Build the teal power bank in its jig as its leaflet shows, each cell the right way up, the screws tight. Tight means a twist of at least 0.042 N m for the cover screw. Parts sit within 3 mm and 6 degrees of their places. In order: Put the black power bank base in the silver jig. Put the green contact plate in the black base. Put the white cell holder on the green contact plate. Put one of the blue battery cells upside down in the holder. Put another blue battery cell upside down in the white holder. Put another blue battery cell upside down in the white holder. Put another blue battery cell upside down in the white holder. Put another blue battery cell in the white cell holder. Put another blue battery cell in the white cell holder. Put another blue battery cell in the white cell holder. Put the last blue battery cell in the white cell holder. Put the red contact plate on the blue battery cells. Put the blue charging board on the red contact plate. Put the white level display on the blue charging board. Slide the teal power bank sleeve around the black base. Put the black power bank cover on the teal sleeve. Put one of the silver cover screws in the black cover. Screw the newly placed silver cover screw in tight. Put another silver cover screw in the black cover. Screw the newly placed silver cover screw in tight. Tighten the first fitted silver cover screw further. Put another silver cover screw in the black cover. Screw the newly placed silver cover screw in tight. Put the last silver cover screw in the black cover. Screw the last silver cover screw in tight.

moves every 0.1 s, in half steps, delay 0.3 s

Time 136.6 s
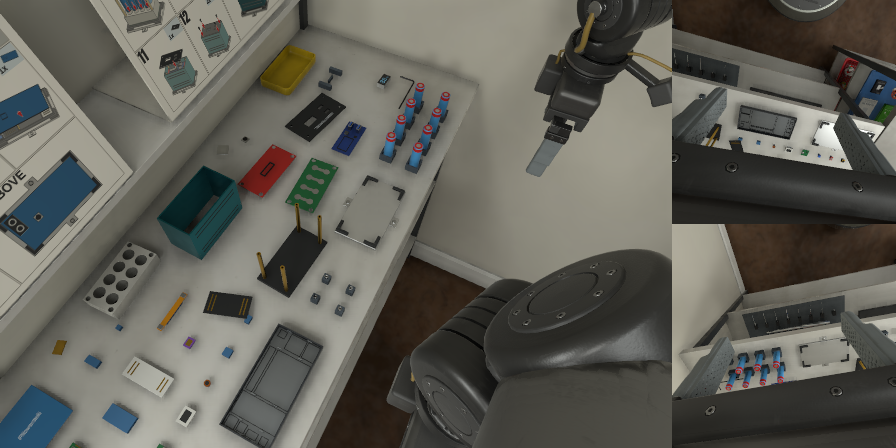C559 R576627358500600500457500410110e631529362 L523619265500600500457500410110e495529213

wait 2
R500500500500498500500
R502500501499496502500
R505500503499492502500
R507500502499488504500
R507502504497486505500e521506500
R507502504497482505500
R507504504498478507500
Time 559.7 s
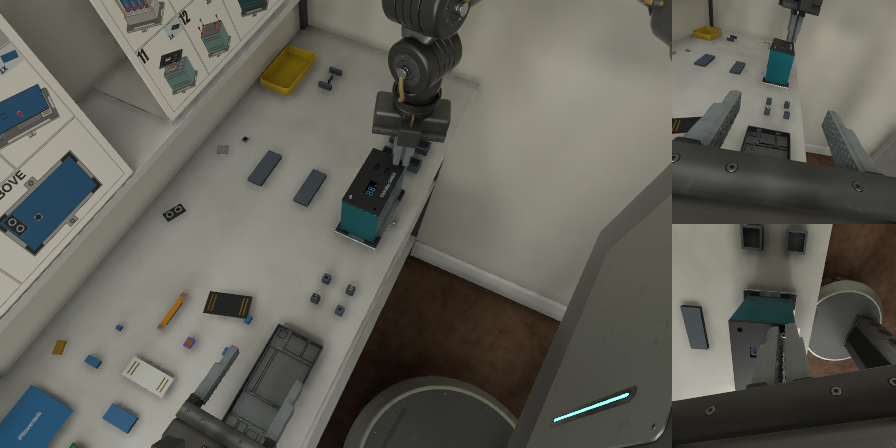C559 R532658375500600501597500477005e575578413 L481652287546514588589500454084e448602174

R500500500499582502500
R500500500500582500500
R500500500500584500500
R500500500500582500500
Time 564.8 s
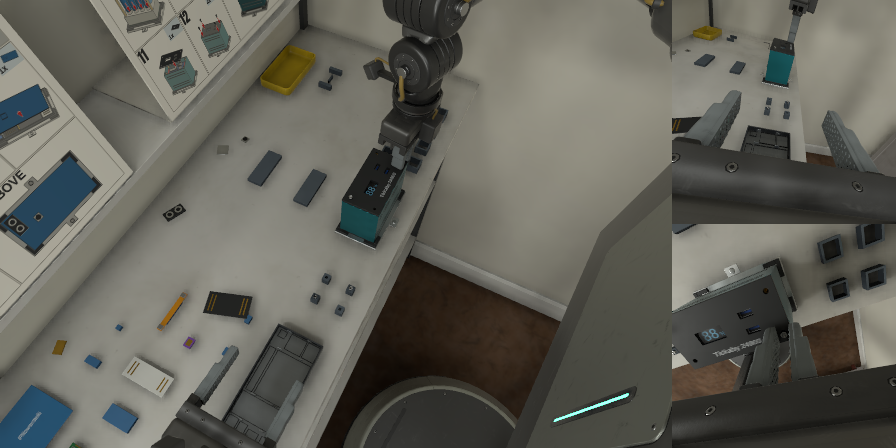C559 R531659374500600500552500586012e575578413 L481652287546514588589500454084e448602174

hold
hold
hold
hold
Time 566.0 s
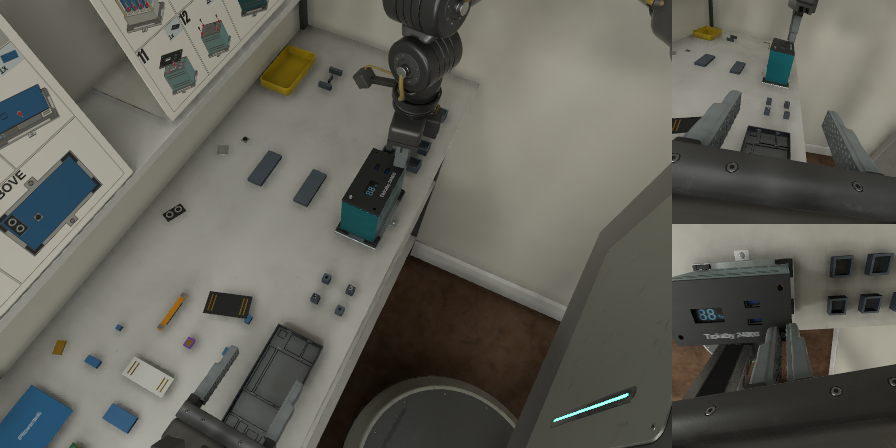C559 R531658375500600500530500595007e575578413 L481652287546514588589500454084e448602174

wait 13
R500500500500518500500
R500500500500548500500
R500500500500568500500
R500500500500576500500
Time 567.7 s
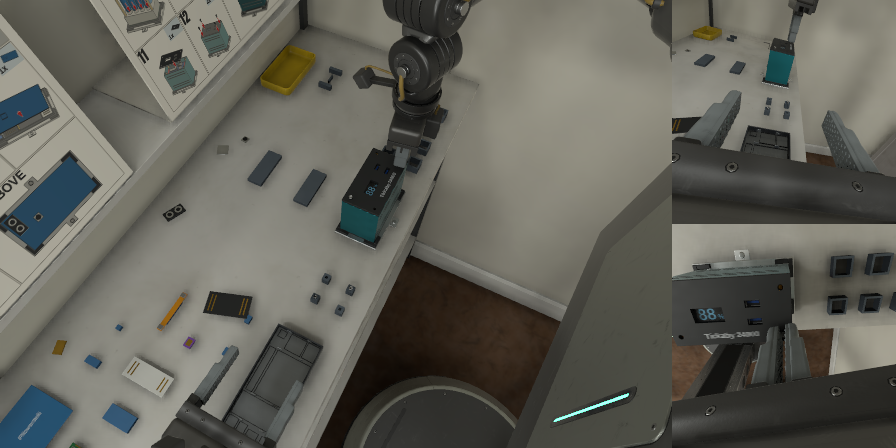C559 R531658374500600500530500595006e575578413 L481652287546514588589500454084e448602174

R500500500500576500500
R500500500500576500500
R500500500500576500500
R500500500500576500500
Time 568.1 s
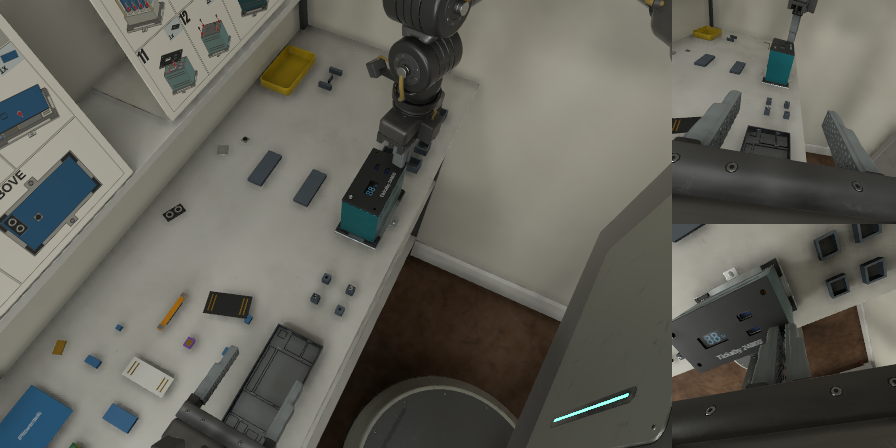C559 R531658374500600500567500574006e575578413 L481652287546514588589500454084e448602174

R500500500500576500500
R500500500500576500500
R502500499500578500500
R502500499500578500500
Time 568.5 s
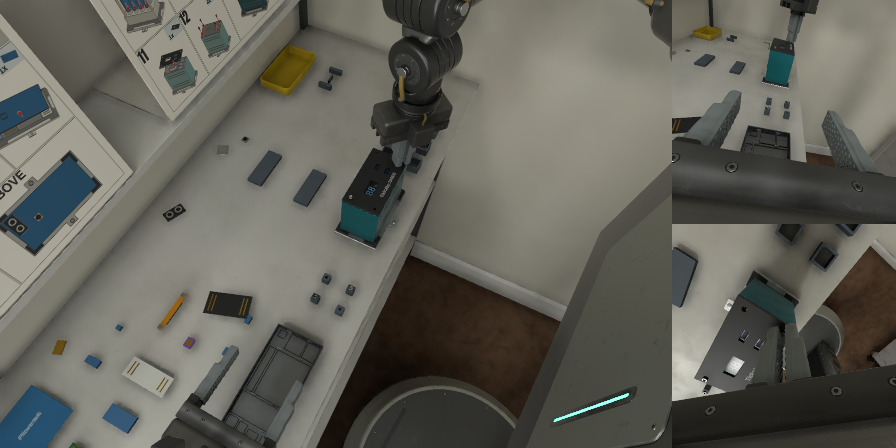C559 R531658374500600500596500527006e575578413 L481652287546514588589500454084e448602174

R500500500500576500500
R500500500500576500500
R500500500500578500500
R500500500500560500500
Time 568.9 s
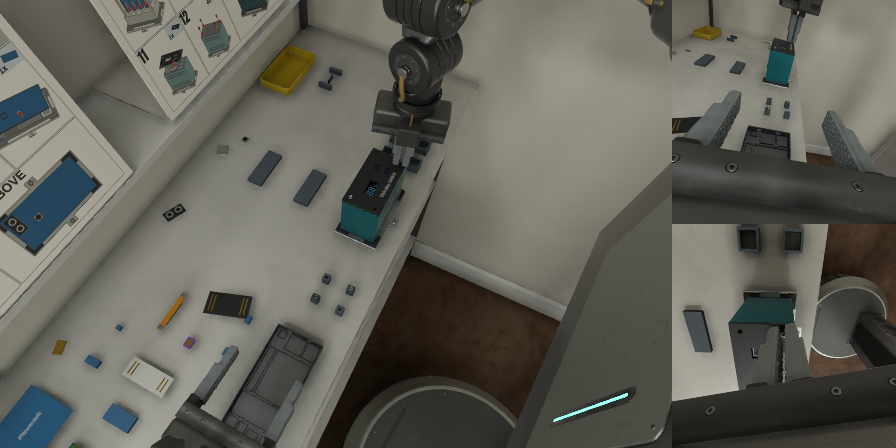C559 R531658374500600500596500472006e575578413 L481652287546514588589500454084e448602174

R500500500500530500500
hold
hold
R500500500500500500515e501492502
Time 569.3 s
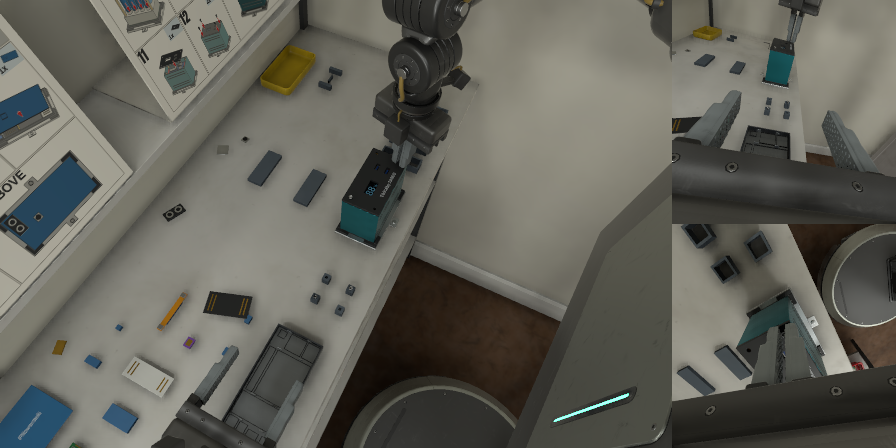C559 R532658374500600501570500428006e575578413 L481652287546514588589500454084e448602174

R500500500500500500507
hold
hold
hold
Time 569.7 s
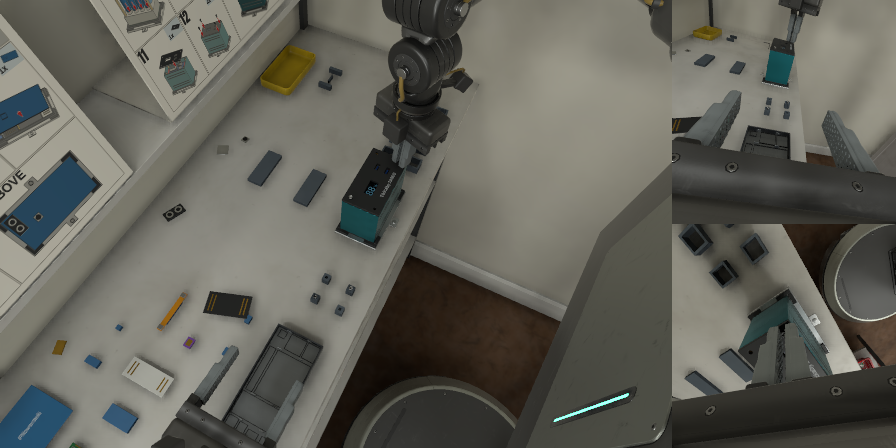C559 R532658374500600501567500426006e575577413 L481652287546514588589500454084e448602174

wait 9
R502500499500500500497
R502500499500500500505
R500500500500500500505
R500500500500500500505
R500500500500500500505
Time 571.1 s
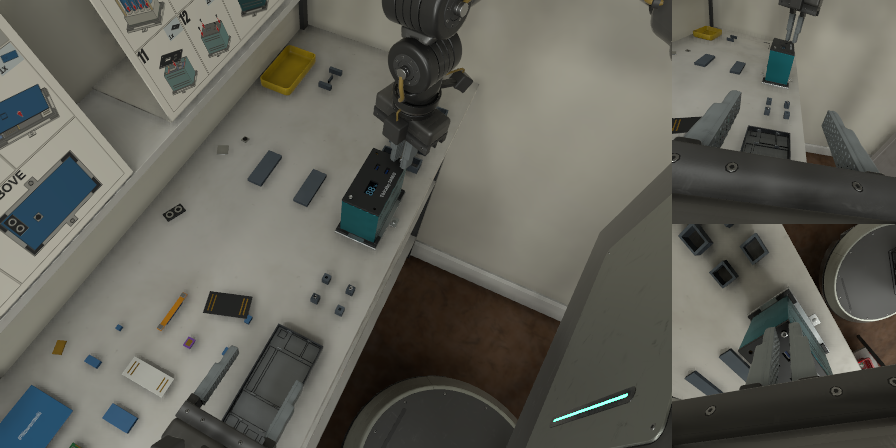C559 R532658374500600501567500426012e574577413 L481652287546514588589500454084e448602174

R500500500500500500505
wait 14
R500500500500508500500
R500500500500520500500
R500500500500528500500
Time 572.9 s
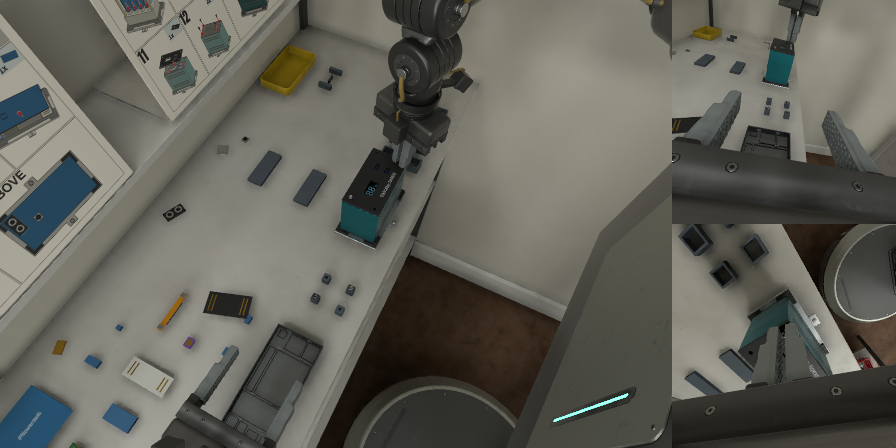C559 R532658374500600501567500426006e574577413 L481652287546514588589500454084e448602174

R500500500501530502500
R500500500501532502500
R500500500500532500500
R500500500500532500500
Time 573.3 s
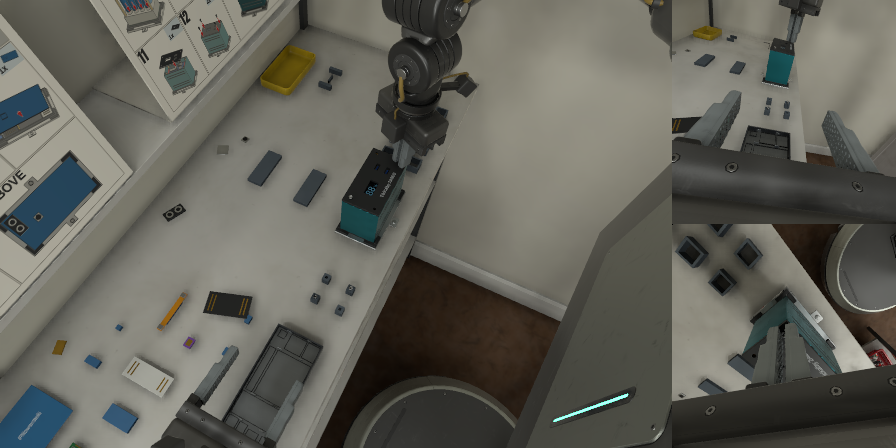C559 R532658374500600501556500417006e574577413 L481652287546514588589500454084e448602174

R500500500500532500500
R500500500500532500500
R500500500500532500500
R500500500500532500500
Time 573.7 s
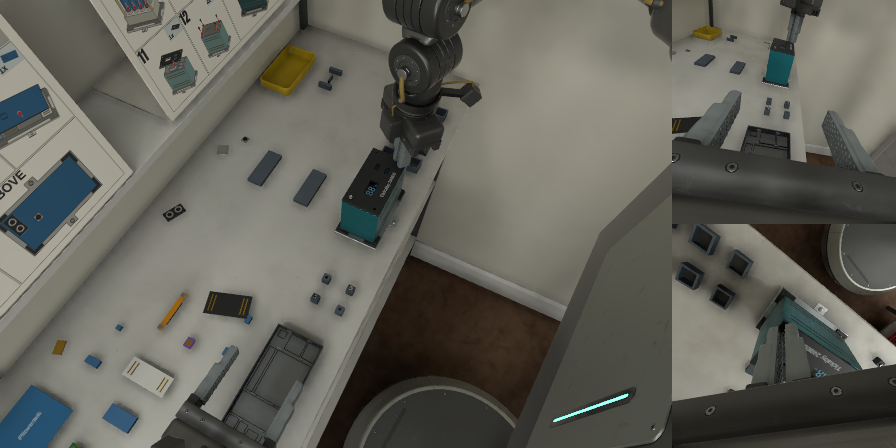C559 R532659374500600501535501406006e575577413 L481652287546514588589500454084e448602174

R500500500498532501500
R500500500498530501500
R500500500501532502500
R500500500501532502500
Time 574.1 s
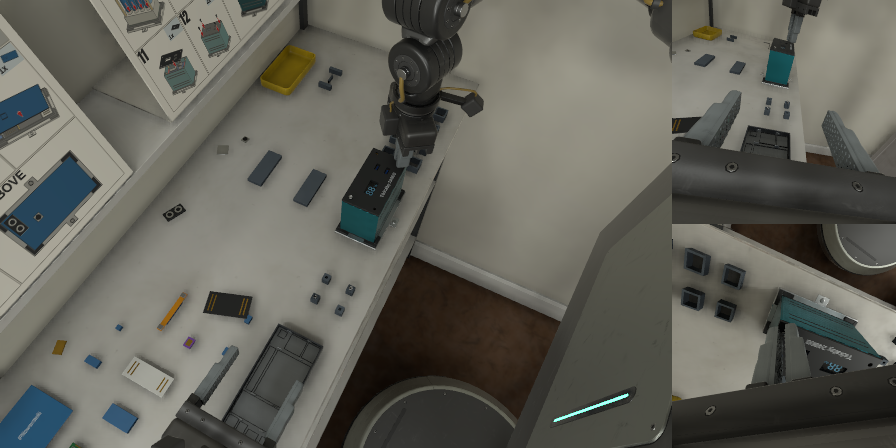C559 R532659374500600501512501401006e574578413 L481652287546514588589500454084e448602174

R500500500500532500500
R500500500500532500500
R500500500500532500500
R500500500500524500500
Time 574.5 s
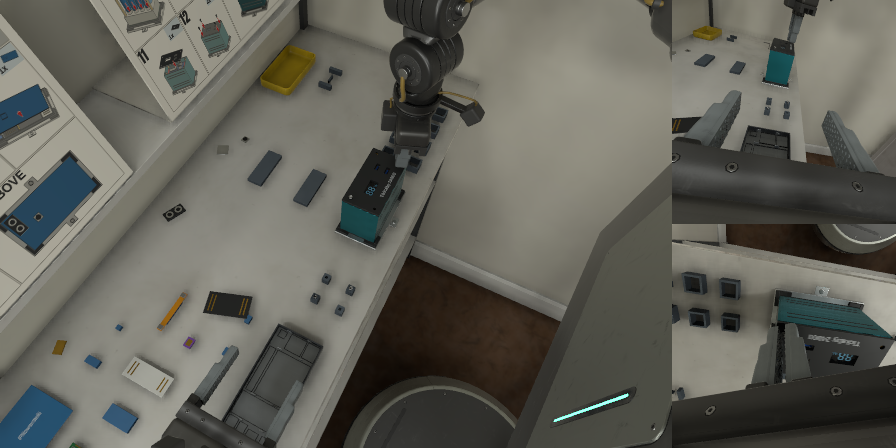C559 R532659374499600500489500401006e575578413 L481652287546514588589500454084e448602174

hold
hold
hold
R500500500500500500515
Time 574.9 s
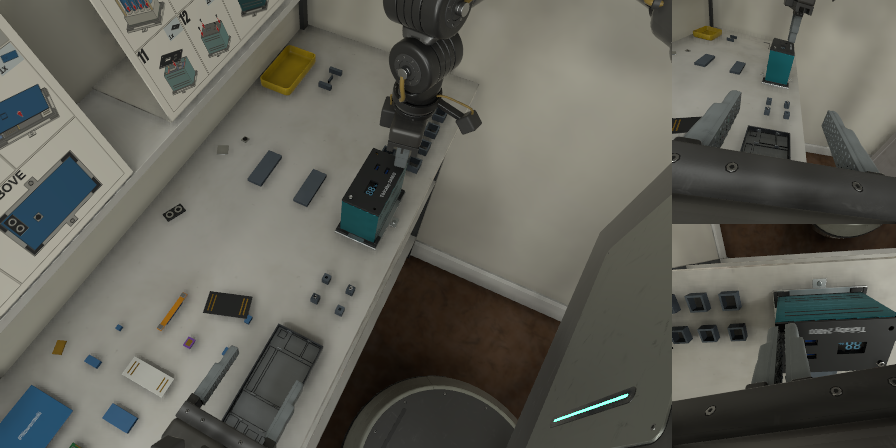C559 R532659374500600500470500405006e575578413 L481652287546514588589500454084e448602174

R500500500500500500507
hold
hold
hold
hold
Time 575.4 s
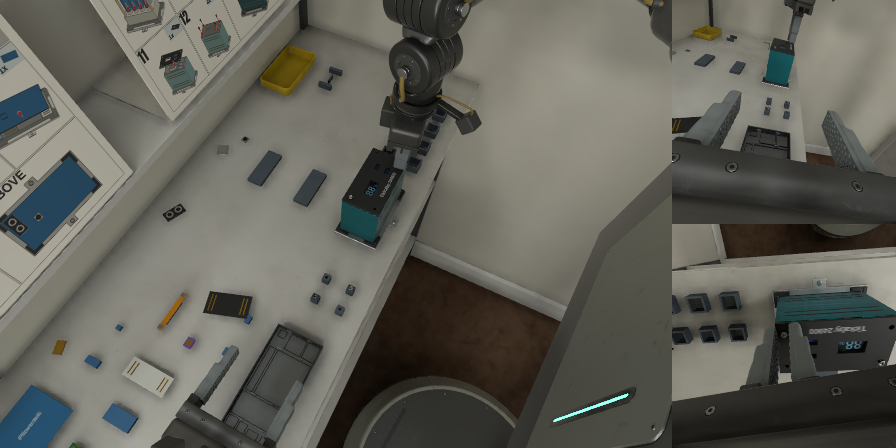C559 R532659374500600500469500405015e575578413 L481652287546514588589500454084e448602174

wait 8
R500500500500486500500
R500500500500462500500
R500500500500444500500
R500500500500436500500
R500500500500436500500
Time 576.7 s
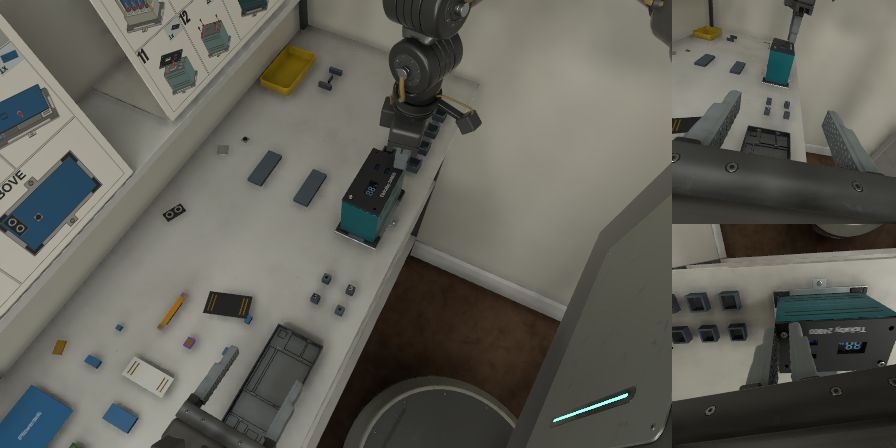C559 R532659374500600500473500404013e575578413 L481652287546514588589500454084e448602174

R500500500500436500500
R500500500502436499500
R502500499502436499500
R500498500500436500500
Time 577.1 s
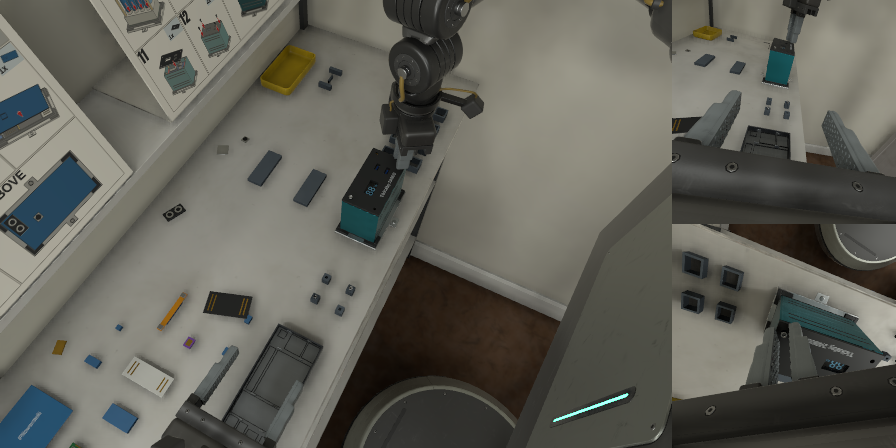C559 R532659374500600500516500401013e575578413 L481652287546514588589500454084e448602174

R500498500500436500500
R500500500500436500500
R499500498500436500500
R500500500500436500500
